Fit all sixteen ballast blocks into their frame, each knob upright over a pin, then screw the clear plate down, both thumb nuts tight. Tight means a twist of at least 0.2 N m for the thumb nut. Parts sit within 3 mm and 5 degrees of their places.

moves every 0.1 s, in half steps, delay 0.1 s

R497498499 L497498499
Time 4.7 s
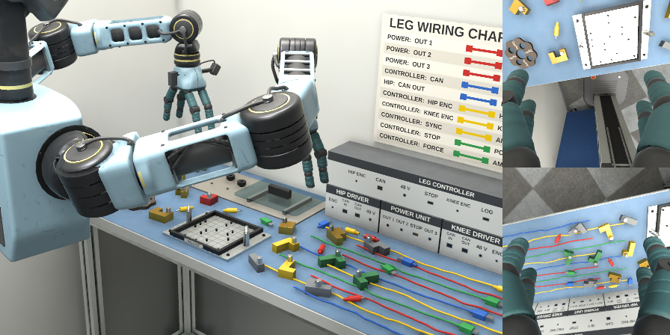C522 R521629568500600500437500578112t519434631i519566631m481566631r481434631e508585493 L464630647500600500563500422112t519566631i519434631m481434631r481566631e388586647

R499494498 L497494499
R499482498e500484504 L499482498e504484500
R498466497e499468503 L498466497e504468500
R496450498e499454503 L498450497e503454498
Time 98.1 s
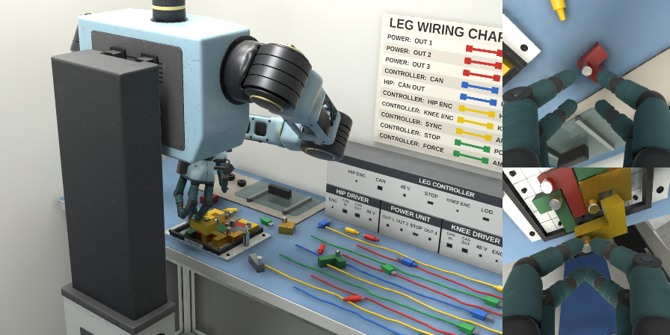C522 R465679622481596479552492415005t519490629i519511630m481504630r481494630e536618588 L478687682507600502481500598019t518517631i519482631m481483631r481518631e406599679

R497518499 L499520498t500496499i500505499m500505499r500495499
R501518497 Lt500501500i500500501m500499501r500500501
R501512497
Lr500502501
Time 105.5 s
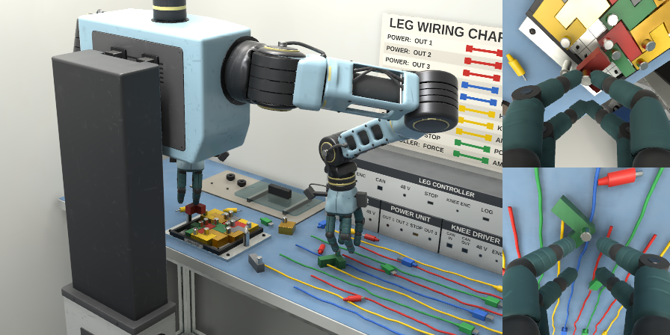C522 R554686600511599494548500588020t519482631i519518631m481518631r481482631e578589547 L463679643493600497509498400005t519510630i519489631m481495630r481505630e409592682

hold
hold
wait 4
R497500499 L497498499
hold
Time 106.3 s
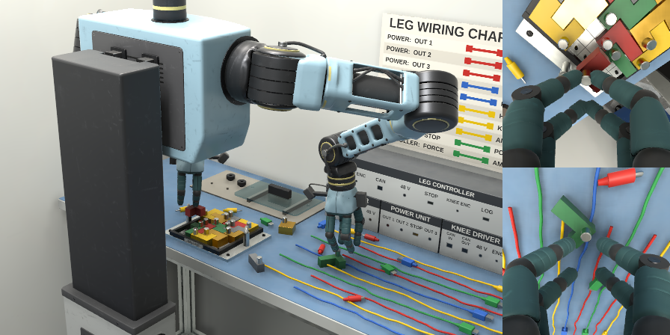C522 R554686600511599494548500588020t519482631i519518631m481518631r481482631e578589547 L463679643493600497509498400005t519510630i519489631m481495630r481505630e409592682

hold
hold
R499508498t500501500r500499500 L498502501502502499500
R499518498t500505499i500494499m500495499r500505499 L499506503504504500500
R497524499t500502499i500498500m500498500r500502500 L499514503504504500500
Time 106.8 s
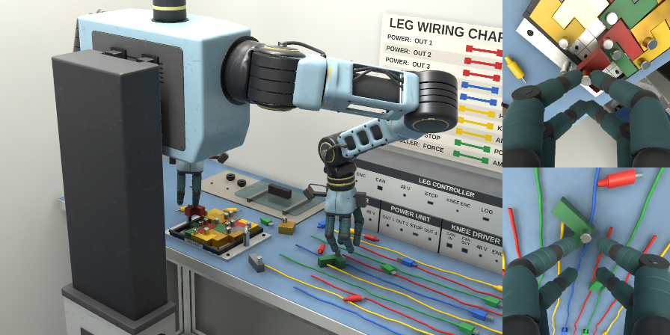C522 R553687600511599494548500588018t519483631i519517631m481517631r481483630e578590547 L463680643493600498508499400005t519510630i519489631m481495630r481505630e409592682

R496522498t500505498i500493498m500494498r500506498 L500520500
R499514498500498500500t500499501i500501501m500501501r500499501 L499518498
R499504498t500499501r500499501 L499514498
Rt500498501 L499512498
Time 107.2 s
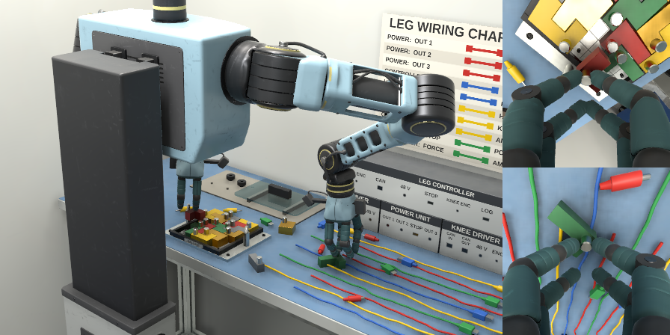C522 R553691600511599494547500588014t519485631i519515631m481515631r481485630e577592549 L463683643493600500507500400005t519510630i519489631m481495630r481505630e410594682

L499512498
Ri500501500
hold
hold
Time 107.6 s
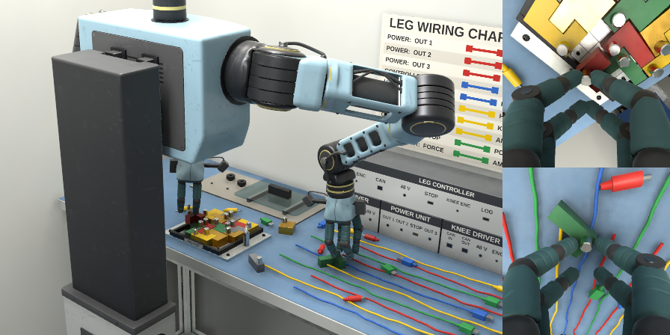C522 R553690600511599494547500588016t519484631i519516631m481516631r481484631e577592548 L463685643493600500507500400005t519510630i519489631m481495630r481505630e411594681

L497502495503498501500
L498504492
L499506494
L500504496
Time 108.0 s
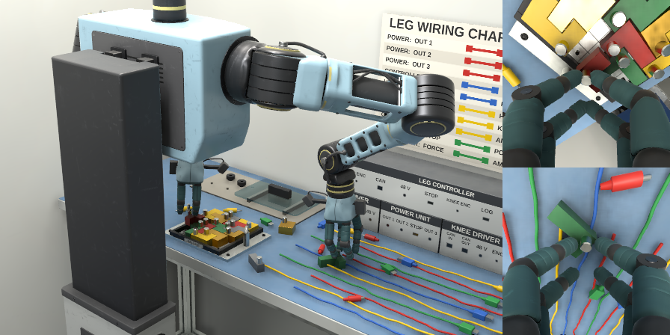C522 R553690600511599494547500588016t519484631i519516631m481516631r481484631e577592548 L463686643492600501508501400005t519510630i519489631m481495630r481505630e412595681

L499502498
hold
hold
L498498497500498500500
L498500497
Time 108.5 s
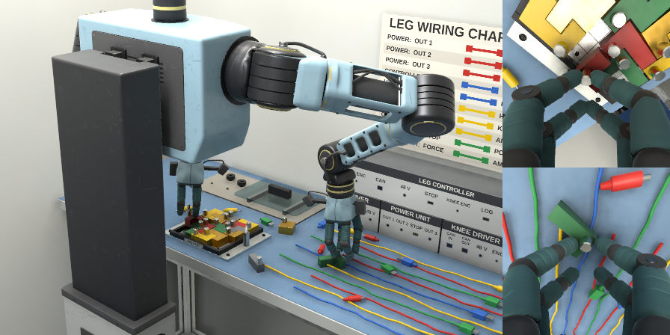C522 R553690600511599494547500588016t519484631i519516631m481516631r481484631e577592548 L463686643492600501509501400005t519510630i519489631m481495630r481505630e412596681

L498504497
L499508498
L499506498
hold
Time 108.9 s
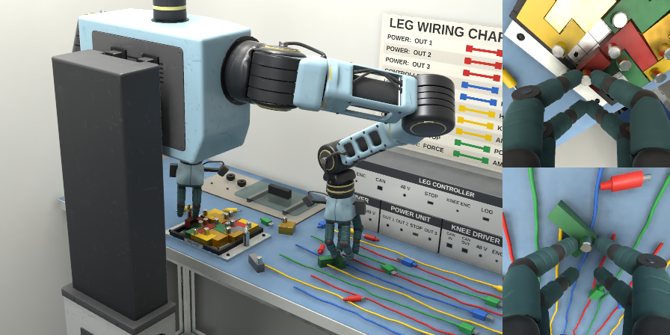C522 R553690600511599494547500588016t519484631i519516631m481516631r481484631e577592548 L463688643492600501509501400005t519510630i519489631m481495630r481505630e412596681

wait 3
L499500498
L499502498
L499504498
L499506498
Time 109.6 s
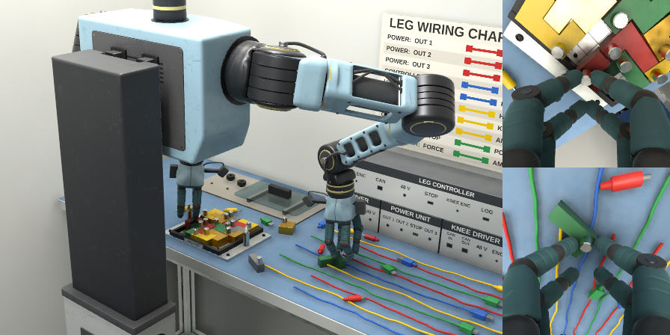C522 R553690600511599494547500588016t519484631i519516631m481516631r481484631e577592548 L463688643492600501509501400005t519510630i519489631m481495630r481505630e412597681

L499508498
hold
hold
hold
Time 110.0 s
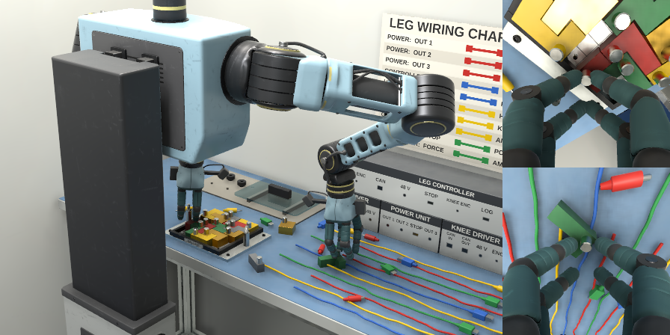C522 R553690600511599494547500588016t519484631i519516631m481516631r481484631e577592548 L463689643492600501509501400007t519511630i519488631m481494630r481506630e413597681

hold
Lt500485493i501526485m500522486r500478486
Lt500495498i500509496m500508496r500492496
Lt500501500i500499500m500499500r500501500
Lt500503500i500497500m500497500r500503500
Lt500505500i500496500m500495500r500505500
L497498499t500507500i500494499m500491500r500509500
L497488499t500508501i500496500m500491501r500509501
L501476497m500493501
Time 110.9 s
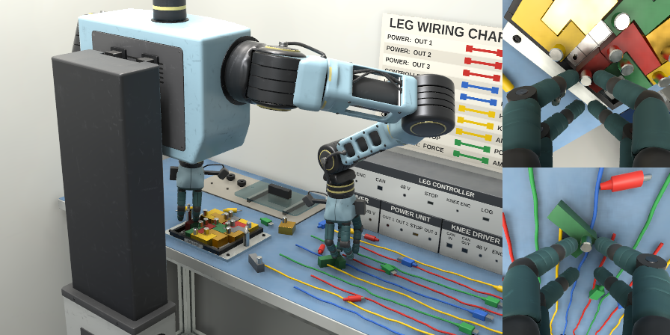C522 R553690600511599494547500588016t519484631i519516631m481516631r481484631e577592548 L463689643492600501509501400020t519518630i519482631m481486630r481514630e412597681

L510470485500502500500t500500501
L523470468500504500500
L548480440500506500500r500501500
L570490414500510500500m500499500
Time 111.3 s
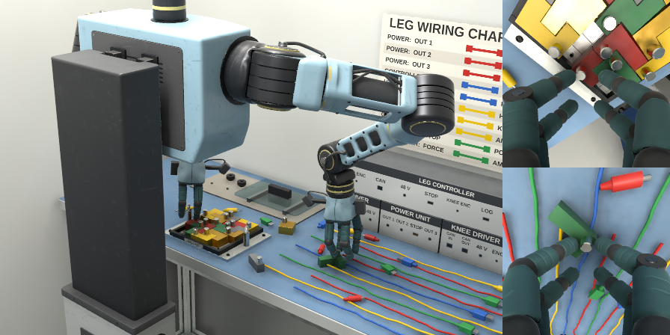C522 R553690600511599494547500588016t519484631i519516631m481516631r481484631e577592548 L467684638493600501507501400021t519519631i519482631m481483631r481517631e417597681

L585496391499512498500r500501500
L593498380499512498500
L596498378501512497500
L595498376498512497500
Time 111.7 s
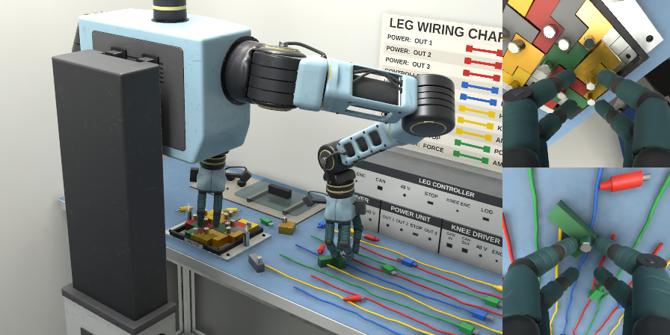C522 R553690600511599494547500588016t519484631i519516631m481516631r481484631e577592548 L483684618492600501500501400021t519518631i519482631m481482631r481518631e442606674

L593502380498512497500
L586506388498510497500
L568512413498508497500
L546516439498506497500
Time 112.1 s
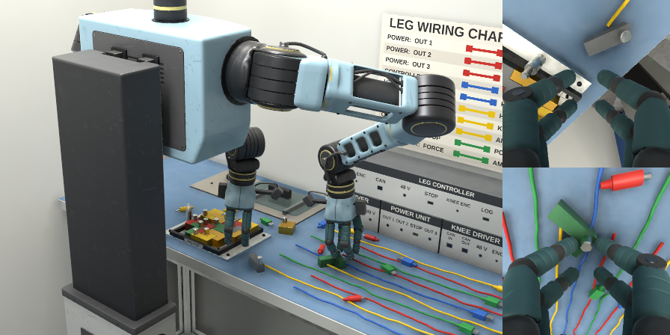C522 R553690600511599494547500588016t519484631i519516631m481516631r481484631e577592548 L497684599493600501494501400021t519518631i519482631m481482631r481518631e461612659

L522514469
hold
L500502500
hold
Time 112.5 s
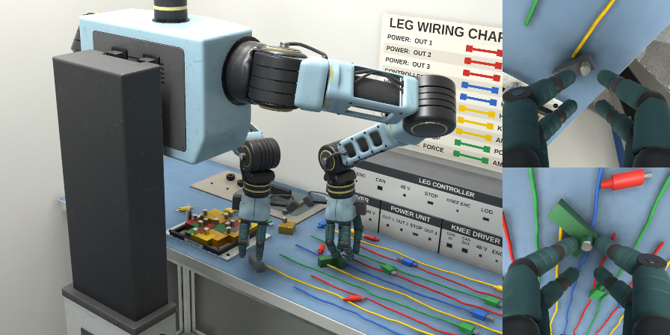C522 R553690600511599494547500588016t519484631i519516631m481516631r481484631e577592549 L501686594494600501492500400021t519518631i519482631m481482631r481518631e464613655

hold
hold
hold
L496500500
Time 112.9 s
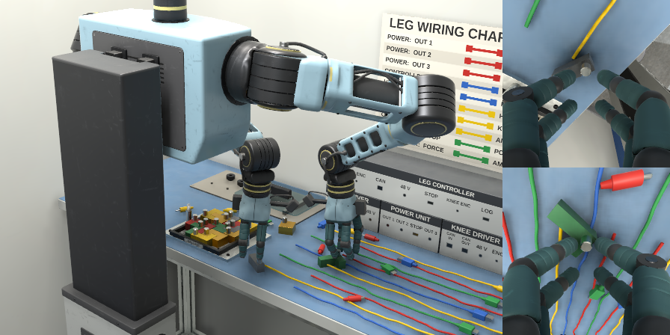C522 R553690600511599494547500588016t519484631i519516631m481516631r481484631e577592548 L502686594494600501492500400021t519518631i519482631m481482631r481518631e464613655

L495500503
hold
hold
L497500499
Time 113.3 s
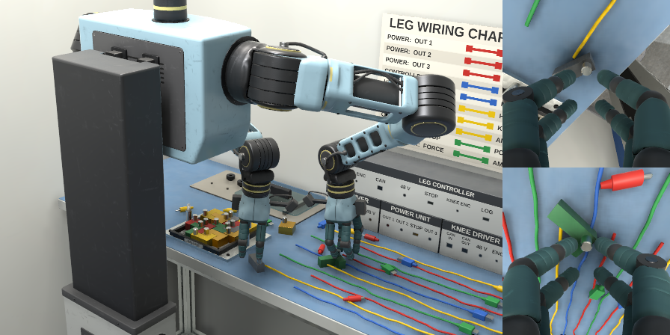C522 R553690600511599494547500588016t519484631i519516631m481516631r481484631e577592548 L501687594494600501492500400021t519518631i519482631m481482631r481518631e463613655

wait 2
L497510499t500497499i500503499m500503499r500497499
L499520498499500498500t500493498i500509497m500509497r500491497
L499524498t500497499i500504499m500504499r500497499
L499520498t500494498i500508497m500509497r500492497
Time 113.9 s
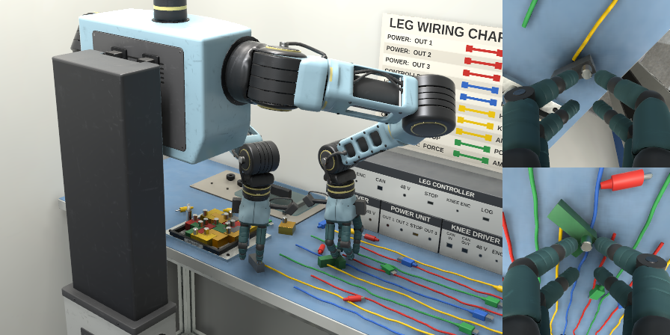C522 R553690600511599494547500588016t519484631i519516631m481516631r481484631e577592548 L501689594495600500492500400011t519514630i519487629m481488629r481513629e463614654

L497512499t500502501i500497502m500496502r500503502
Li500496502
Lt500504501i500495502
Lt500502501i500498501
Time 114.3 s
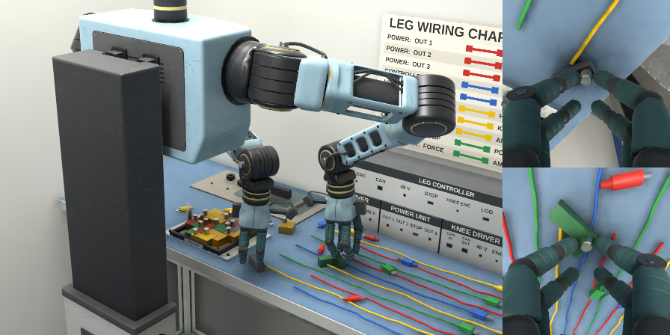C522 R553690600511599494547500588016t519484631i519516631m481516631r481484631e577592548 L501691594495600500492500400016t519516631i519484631m481485631r481515631e463615654

Lm500499500
Lt500496500i500505500m500505500r500495500
Lt500495500
L497500502502502499500t500494500i500505500m500505500r500495500
Lt500495500m500505500r500495500
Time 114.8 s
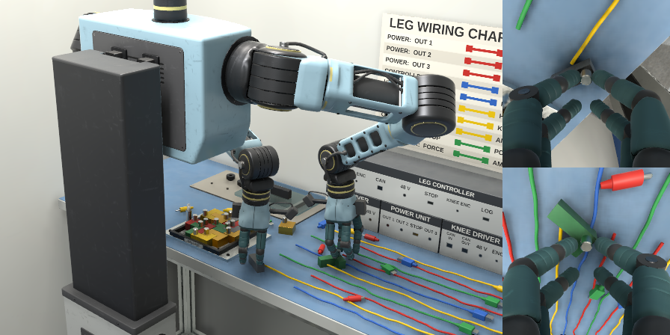C522 R553690600511599494547500588016t519484631i519516631m481516631r481484631e577592548 L501691594495600501491500400010t519513631i519487631m481488631r481511631e463615654

Lt500500499i500500499m500505500r500495500
L497500499500502500500i500500499m500505500r500495500
Lt500497499i500503499m500501499r500499499
Lt500488496i500515494m500512494r500488494
